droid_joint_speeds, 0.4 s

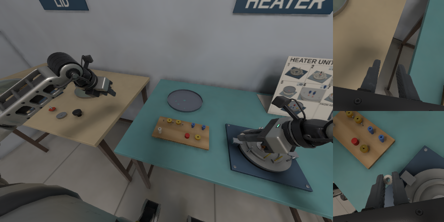R joints 19 38 -9 128 -116 95 -12, 406 -173 920, 34 48 -81, 81 -58 0, 14. L joints 10 66 3 120 -125 85 35, 452 402 955, 57 9 -82, 16 -99 0, 30. Torso joints 379. Base. Head 17 44. Camera 119 24 1255, 69 21 -70, 29 -96 0

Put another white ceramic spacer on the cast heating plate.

[-0.34, 0.16, 0.39, -0.05, 0.10, -0.10, -0.18, 0.91, 0.00, 0.00, 0.00, 0.00, 0.00, 0.00, 0.00, 0.72, 0.000, 0.000, 0.000, 0.000, 0.00, 0.00]
